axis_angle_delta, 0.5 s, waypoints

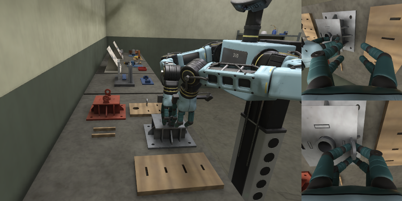R 407 59 108, 2 5 -100, 2 100 5, 0, tips 19 -7 129, 19 8 130, -19 7 129, -19 -3 129. L 390 172 180, -1 -44 -90, 1 90 -44, 40, tips 19 28 131, 19 -28 131, -19 -28 131, -19 28 132. Base. Camera 607 815 498, -14 -93 -35, -99 14 3

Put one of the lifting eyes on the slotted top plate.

right position: 0.1 0.1 0.4; rotation: -0.69 -0.70 -0.20 0.2; thumb: 0.0 1.8 -1.0; index: 0.0 -3.2 -2.2; middle: 0.0 -2.7 -1.8; ring: 0.0 2.6 -1.9
left position: 0.1 0.0 0.0; rotation: 0.74 0.67 0.02 0.1; gripper: 4.0; index: 0.0 0.0 0.0; middle: 0.0 0.0 0.0; ring: 0.0 0.0 0.0
base: 0.0 0.0 0.0
